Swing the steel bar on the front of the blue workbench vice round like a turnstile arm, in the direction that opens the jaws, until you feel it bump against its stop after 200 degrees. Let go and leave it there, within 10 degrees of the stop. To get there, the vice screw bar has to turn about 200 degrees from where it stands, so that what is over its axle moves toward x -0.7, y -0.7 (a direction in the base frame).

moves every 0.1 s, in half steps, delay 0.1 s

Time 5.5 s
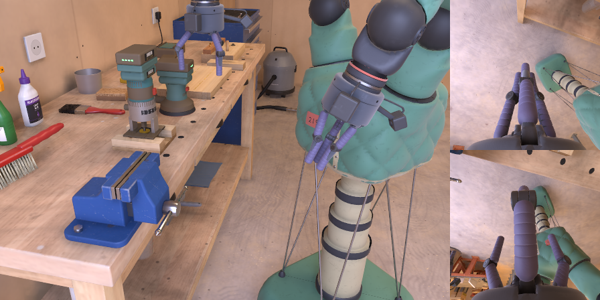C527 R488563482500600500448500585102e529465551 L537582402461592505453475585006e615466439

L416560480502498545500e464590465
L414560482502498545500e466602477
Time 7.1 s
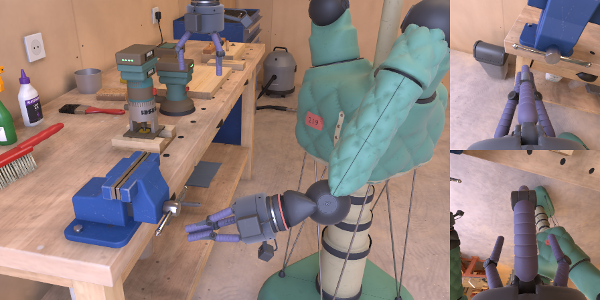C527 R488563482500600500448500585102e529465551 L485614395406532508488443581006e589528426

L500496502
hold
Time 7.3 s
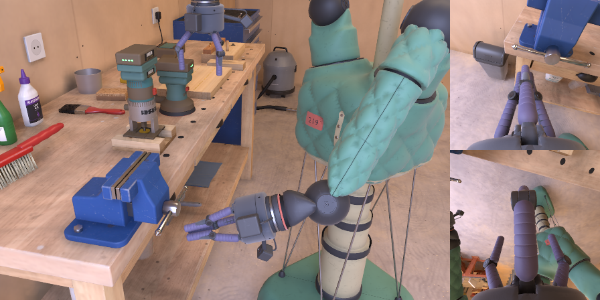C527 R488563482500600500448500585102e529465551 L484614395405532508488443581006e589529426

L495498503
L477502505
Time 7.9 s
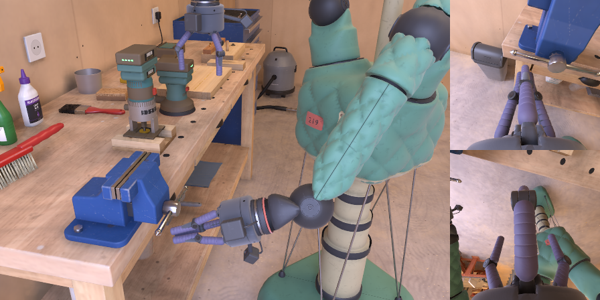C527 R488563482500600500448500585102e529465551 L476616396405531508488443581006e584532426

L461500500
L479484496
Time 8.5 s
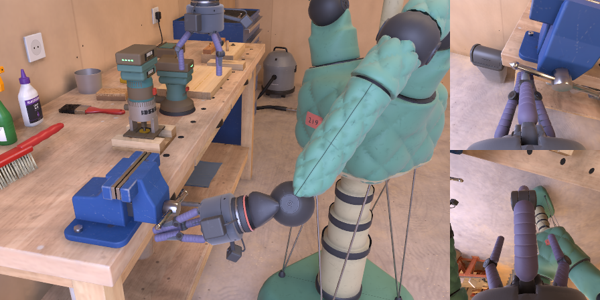C527 R488563482500600500448500585102e529465551 L470613395406532508488443581005e580534427

L506422519
L510426537
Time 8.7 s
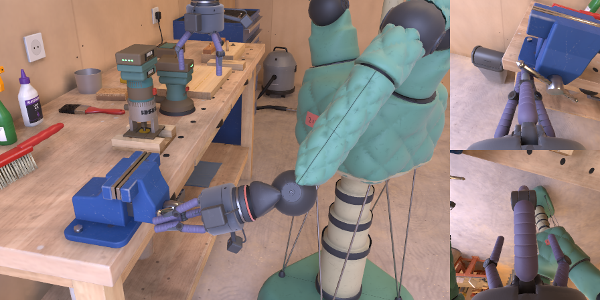C527 R488563482500600500448500585102e529465551 L470608396406532508488443581005e581530428

L511436551
L516452562
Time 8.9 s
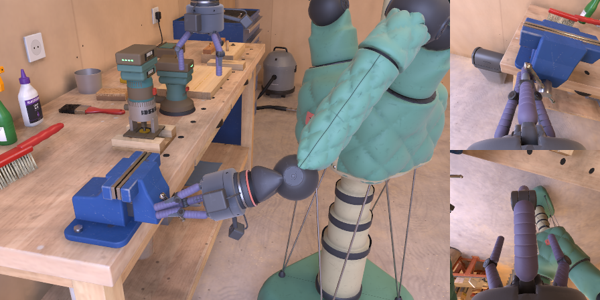C527 R488563482500600500448500585102e529465551 L471602399406532508487443581006e582524429

L516466572
L517482576
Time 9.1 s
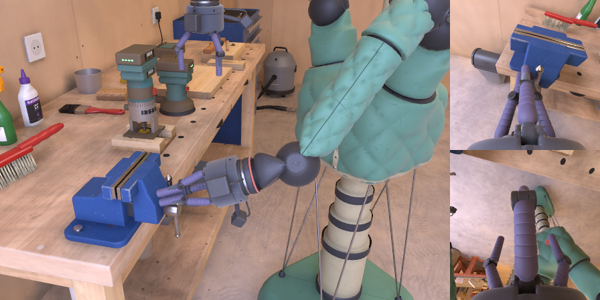C527 R488563482500600500448500585102e529465551 L472599403405532508487443581006e584519432

L517500578
L514516575
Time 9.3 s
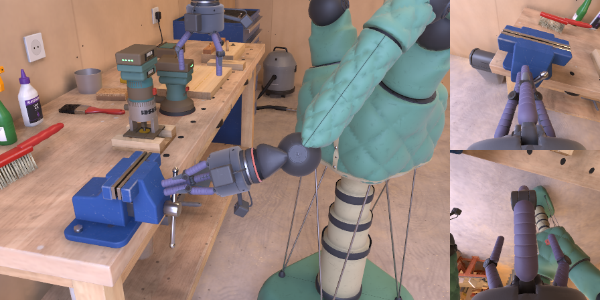C527 R488563482500600500448500585102e529465551 L474598409405531508488443581005e586516434

L515532570
L516546562
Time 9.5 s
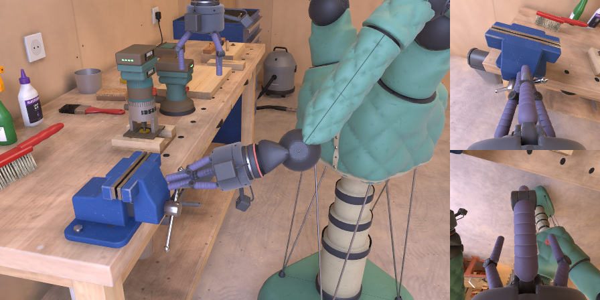C527 R488563482500600500448500585102e529465551 L475599415405531507488443581005e586515437

L514550552
L511552539
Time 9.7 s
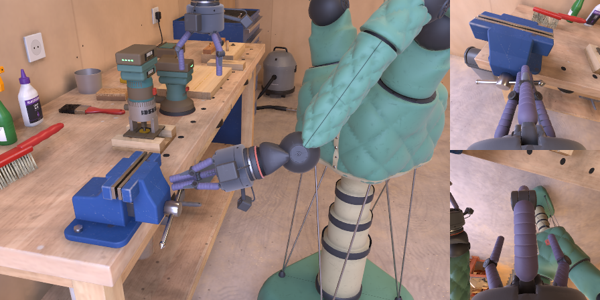C527 R488563482500600500448500585102e529465551 L476603419405531508488443581005e586517438

L510546526
L508540517
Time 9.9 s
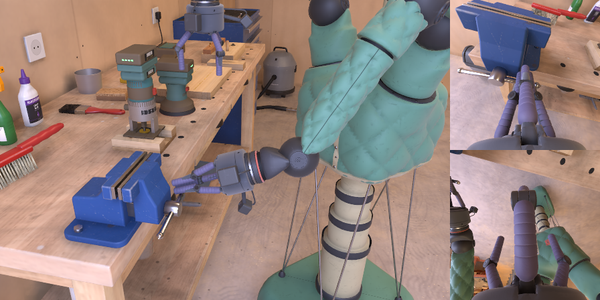C527 R488563482500600500448500585102e529465551 L476607422405531507488443582006e586519439

L506530511
hold
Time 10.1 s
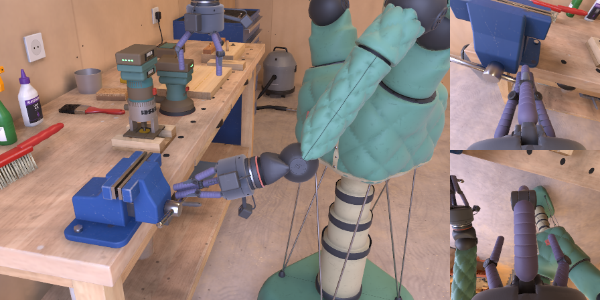C527 R488563482500600500448500585102e529465551 L476610423405531508488443582006e585522439

hold
hold
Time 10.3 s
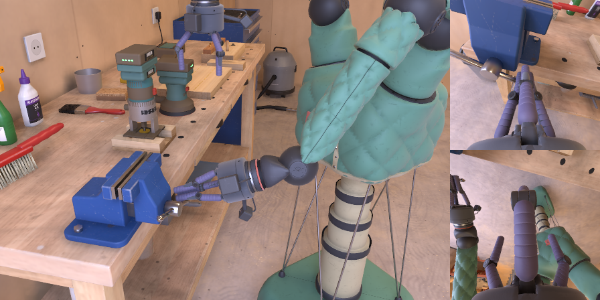C527 R488563482500600500448500585102e529465551 L477611423405531508488443581006e585523439

hold
L515490503e503490493
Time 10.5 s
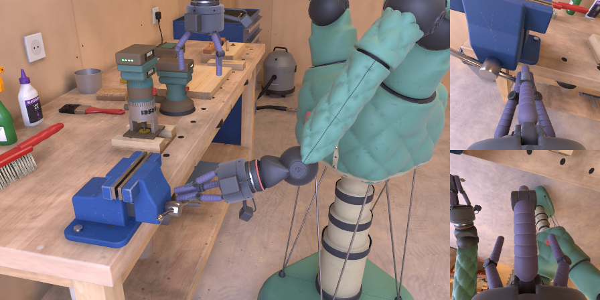C527 R488563482500600500448500585102e529465551 L477612423405531508488443581006e585523439

L527480500
L553464497
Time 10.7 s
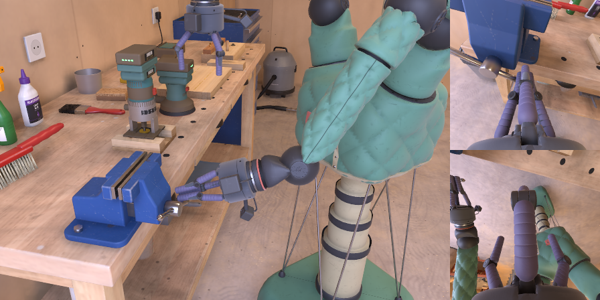C527 R488563482500600500448500585102e529465551 L478611423405532508488443581006e585523439

L575454496500500500540
L597446495500500500540
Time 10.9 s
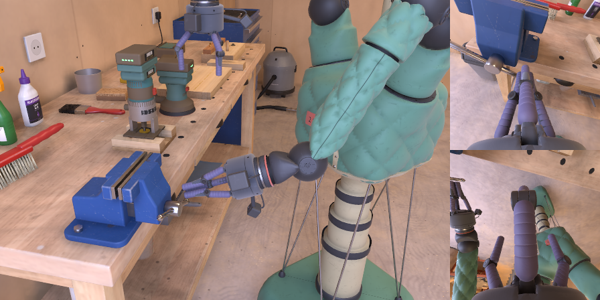C527 R488563482500600500448500585102e529464551 L483608423405532508488443581006e588519438

L609444494500502500540
L609448493500502500540
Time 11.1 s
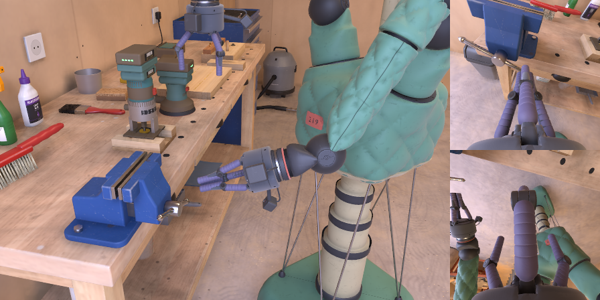C527 R488563482500600500448500585102e529464551 L491604422405532508487443581006e593514438

L601454494500502500540
L583460494500502500540
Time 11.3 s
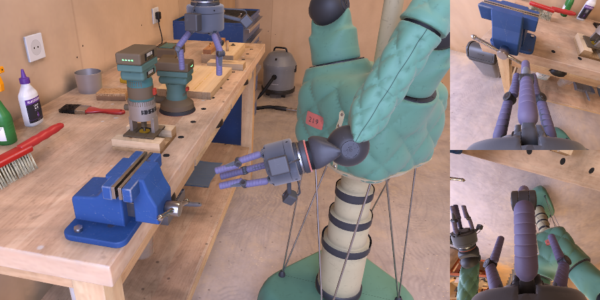C527 R488563482500600500448500585102e528464551 L503599421406532508487443581041e604506439

L563468498500502500540
L541478499500500502540
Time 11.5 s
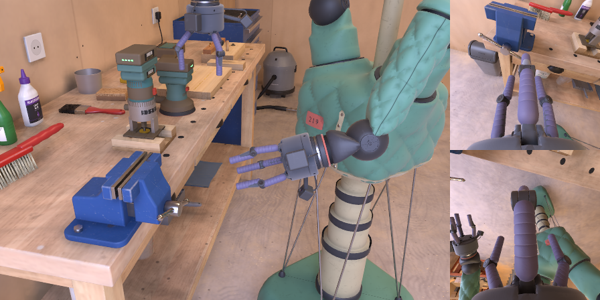C527 R488563482500600500448500585102e528464551 L508596421406532508488443581049e606504439

L524486499500500502540
L510492500500500500531
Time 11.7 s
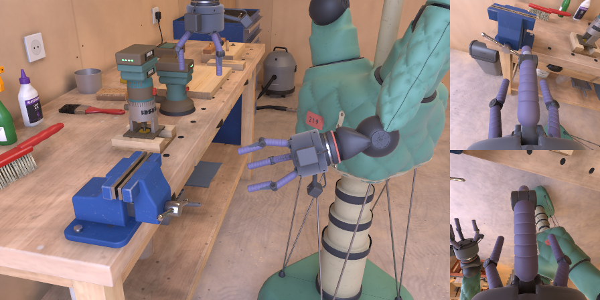C527 R488563482500600500448500585102e528464551 L511595421405532508488443581081e609502440

hold
hold
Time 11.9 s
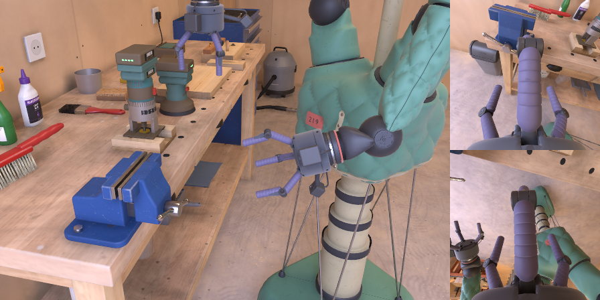C527 R488563482500600500448500585102e528464551 L512595420405532508488443581102e610501440

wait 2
L503496503
L503494505
L503492505
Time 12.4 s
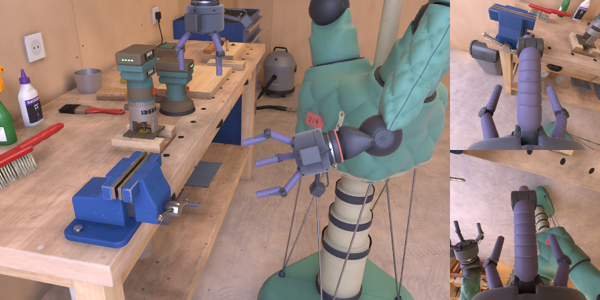C527 R488563482500600500448500585102e528464551 L512595420406532508488443581102e610501440

hold
hold
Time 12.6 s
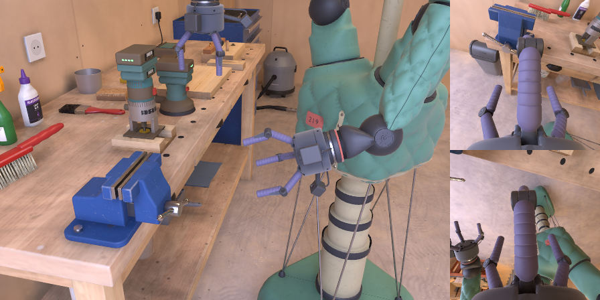C527 R488563482500600500448500585102e528464551 L512594421406532508488443581102e610501440

hold
hold
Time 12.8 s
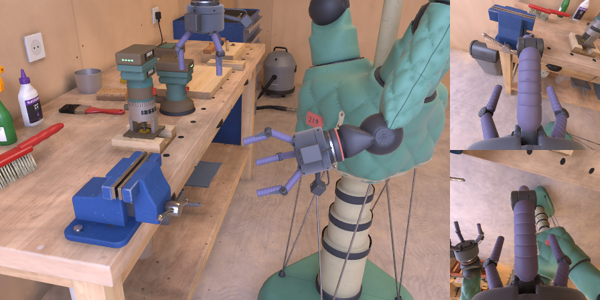C527 R488563482500600500448500585102e528464551 L512594421406532508488443581102e610500440

hold
hold
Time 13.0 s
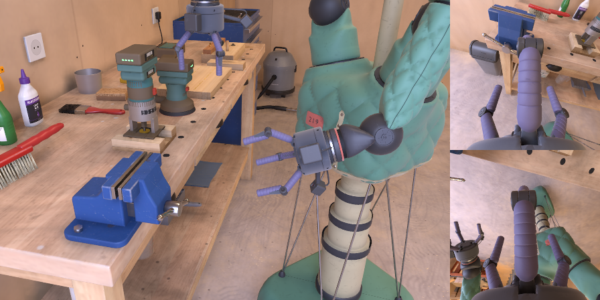C527 R488563482500600500448500585102e528464551 L512594421406532508488443581102e610500440

hold
hold
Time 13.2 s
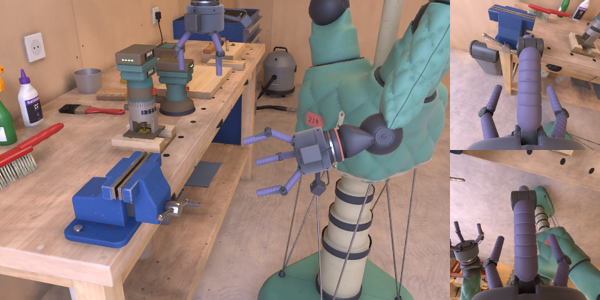C527 R488563482500600500448500585102e528464551 L512594421406532508488443581102e610500440

hold
hold
